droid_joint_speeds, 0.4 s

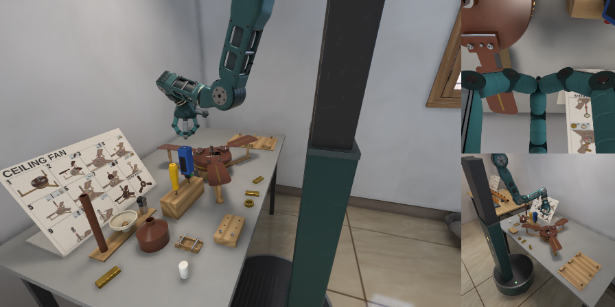R joints 12 12 91 -39 -105 -81, 435 -140 941, 12 -1 -99, 48 88 5, 5, tips 0 -10 137, 9 5 137, -10 6 137. Torso joints 842. Base. Camera -65 596 1249, 34 -85 -41, -93 -36 -3

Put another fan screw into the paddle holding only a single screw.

[0.59, 0.22, -0.35, -0.04, 0.11, -0.16, 1.00, 0.000, 0.000, 0.000, 0.000, 0.000, 0.000, 0.000, 0.000, 0.000, 0.000, 0.000, 0.000, 0.000]
